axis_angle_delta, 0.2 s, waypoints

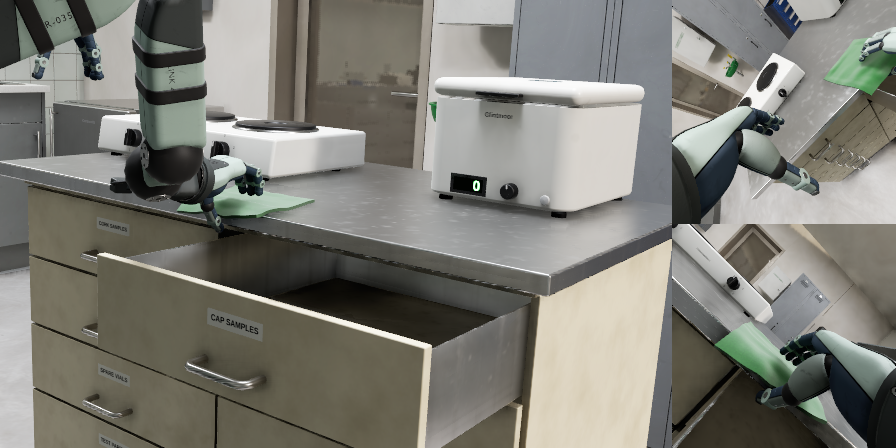R 564 -194 165, 63 18 -76, 76 5 64, 59, tips 12 3 105, 17 75 106, 3 76 105, -11 77 102. L 460 35 338, 0 0 -100, -100 0 0, 81, tips 13 10 103, 18 -89 104, 3 -89 105, -11 -90 102. Camera -291 -1030 388, 78 59 -20, 61 -79 5

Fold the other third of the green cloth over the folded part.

right position: -0.2 0.0 0.1; gripper: 5.8; thumb: 0.0 0.4 0.0; index: 0.0 -0.2 0.0; middle: 0.0 0.0 0.0; ring: 0.0 -0.6 0.0
left position: 0.0 0.0 0.0; rotation: 0.87 0.48 -0.10 0.1
